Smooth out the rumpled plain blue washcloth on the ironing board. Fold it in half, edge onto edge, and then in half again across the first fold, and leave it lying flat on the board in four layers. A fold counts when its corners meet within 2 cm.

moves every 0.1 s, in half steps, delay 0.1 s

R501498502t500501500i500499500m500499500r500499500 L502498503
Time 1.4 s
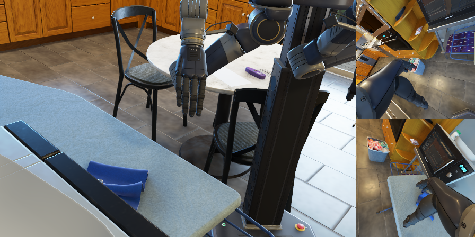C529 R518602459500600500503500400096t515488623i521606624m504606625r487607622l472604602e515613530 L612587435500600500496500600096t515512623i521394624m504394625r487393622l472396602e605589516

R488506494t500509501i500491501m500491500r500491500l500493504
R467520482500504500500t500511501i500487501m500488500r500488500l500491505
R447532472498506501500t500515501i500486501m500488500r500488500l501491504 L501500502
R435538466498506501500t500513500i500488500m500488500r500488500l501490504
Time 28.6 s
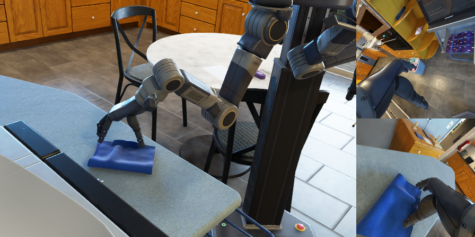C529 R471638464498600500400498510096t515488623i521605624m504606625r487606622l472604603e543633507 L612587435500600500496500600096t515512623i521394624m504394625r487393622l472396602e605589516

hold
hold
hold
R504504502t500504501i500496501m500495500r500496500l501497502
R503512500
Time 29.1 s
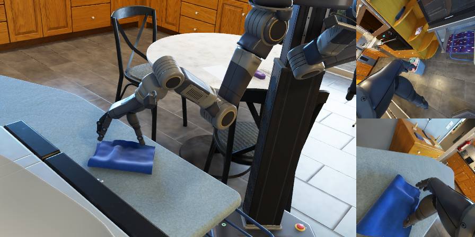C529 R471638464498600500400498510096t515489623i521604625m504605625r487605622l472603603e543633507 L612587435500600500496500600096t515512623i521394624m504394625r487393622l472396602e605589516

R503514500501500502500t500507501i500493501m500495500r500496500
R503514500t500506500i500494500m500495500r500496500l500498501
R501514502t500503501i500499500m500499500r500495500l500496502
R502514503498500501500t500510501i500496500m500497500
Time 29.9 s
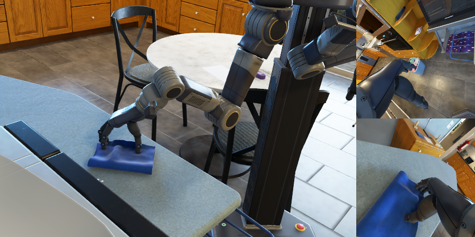C529 R471645464497600500401497510085t515498625i521598626m504598625r487598622l472598606e547635509 L612587435500600500496500600096t515512623i521394624m504394625r487393622l472396602e605589516

R506498501t500494500
R507498502t500493499i500503500m500504500r500504500l500504498
R508498501
Rt500494498i500503499m500504500r500504500l500503499
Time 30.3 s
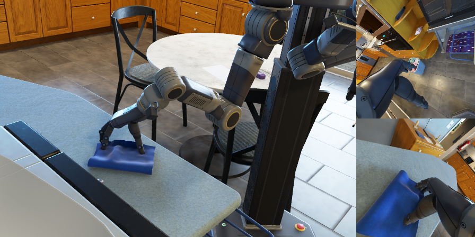C529 R472645464497600500401497510096t515491624i521602625m504602625r487602622l472602604e547635509 L612587435500600500496500600096t515512623i521394624m504394625r487393622l472396602e605589516

R506500501
R506500501
R504498502
hold
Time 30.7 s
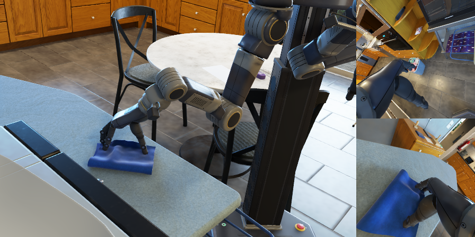C529 R473645464497600500401497510096t515487623i521600626m504604625r487605622l472601604e548635509 L612587435500600500496500600096t515512623i521394624m504394625r487393622l472396602e605589516

Rt500502501
R501496502
R503478500t500503501
R500462500t500504501i500500499m500496500r500497500l500496502
R482466493499500496500t500511501i500493499m500488500r500489500l500490505
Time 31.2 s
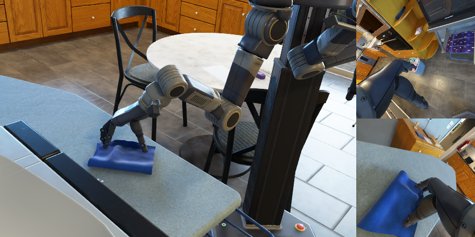C529 R473641463497600500401497510096t515490624i521599626m504604625r487604622l473600604e546634508 L612587435500600500496500600096t515512623i521394624m504394625r487393622l472396602e605589516

R464478484500500490500t500514501m500488500r500489500l500489505
R446490477499500486500t500512500i500494498m500488500r500489500l500489503
R438498473498500484500t500511500i500492499m500488500r500489500l500489501
R445500476498500487500t500511500i500488500m500488500r500489500l500489500
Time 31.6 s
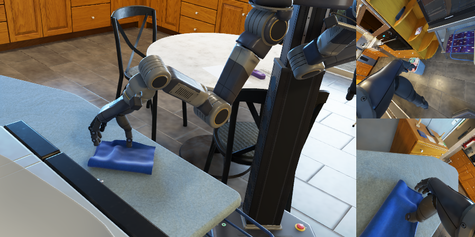C529 R462639458508600500401508510069t515505624i521590625m504588625r487590622l473585610e534627501 L612587435500600500496500600096t515512623i521394624m504394625r487393622l472396602e605589516

R463500483498500491500t500512500i500487500m500488500r500489500
R482498493498500497500t500510500i500489500m500495500r500489500l500499499
Rt500503500i500495500m500495500r500495500l500498500
Rt500502500i500497500m500496500r500496500
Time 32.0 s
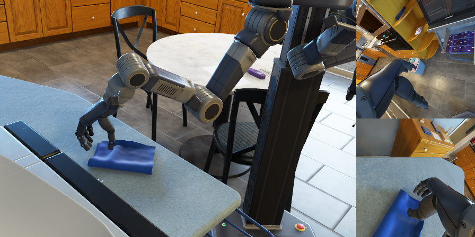C529 R456639456512599499401512510045t515517625i521576625m504578625r487577622l473579609e529623498 L612587435500600500496500600096t515512623i521394624m504394625r487393622l472396602e605589516

Rt500502500m500499500
Rt500510498i500494499m500498499
R515500514501500504500t500507499i500496500l500501500e509512516
R535500531501500512500t500501500i500501500m500501500r500502500l500503500
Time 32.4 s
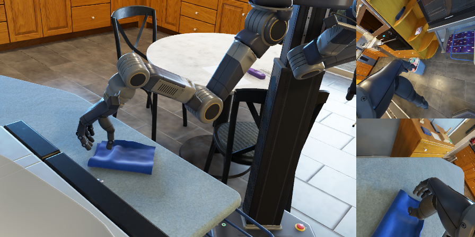C529 R457639457511599499401511510035t515523623i521571625m504575625r487575622l473577609e530624499 L612587435500600500496500600096t515512623i521394624m504394625r487393622l472396602e605589516

R548498542502500516500t500492501i500507501m500504501r500504500l500504500
R550498540502500516500t500491501i500507501m500505501l500504500
R537506530501500512500i500505500m500503500
R520516520502500506500
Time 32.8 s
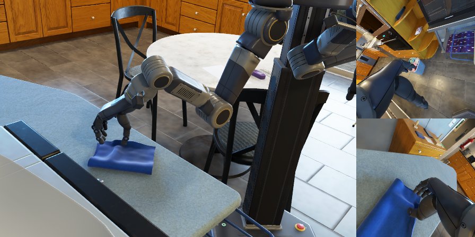C529 R467639465499600500400499510048t515515625i521578626m504579626r487579622l472582609e541632507 L612587435500600500496500600096t515512623i521394624m504394625r487393622l472396602e605589516

R507524510501500502500
R502526503t500499500m500501500r500501500
R504516502t500497500i500503500m500503500r500503500l500503500
R507504502t500499500i500501500m500501500r500501500l500501500
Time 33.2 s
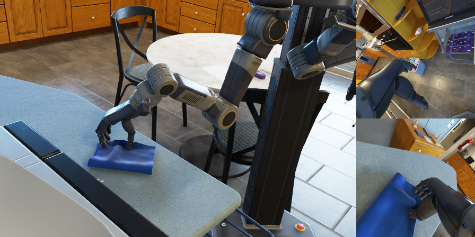C529 R467645466499600501400499510051t515514625i521580625m504580625r487580622l472583609e545634509 L612587435500600500496500600096t515512623i521394624m504394625r487393622l472396602e605589516

R508498501t500495500i500504500m500504500r500505500l500504500
R508498501t500497500i500501500m500501500r500501500l500501500
R507500500t500492499i500505500m500506500r500506500l500505500
R507500500t500498500i500501500m500501500r500501500l500502500
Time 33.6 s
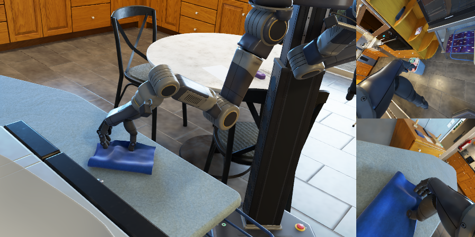C529 R469645466498600500401498510058t515510624i521583625m504583625r487584622l472586610e545634509 L612587435500600500496500600096t515512623i521394624m504394625r487393622l472396602e605589516

R508498501t500493500i500506500m500506500r500506500l501503500
R508498501t500498500i500502500m500501500r500501500l500501500
R508498501t500494500i500507500m500506500r500507500l500505498
R507498502t500495500m500505500
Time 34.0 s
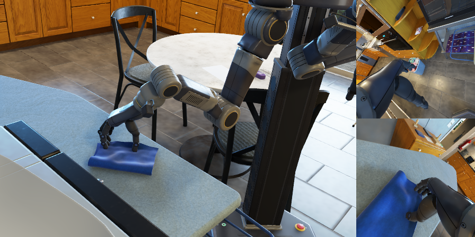C529 R470645465499600500401499510067t515506624i521588625m504588625r487588622l472590609e546634509 L612587435500600500496500600096t515512623i521394624m504394625r487393622l472396602e605589516

Ri500504500
R504496502t500498500l500504499
hold
R501496502
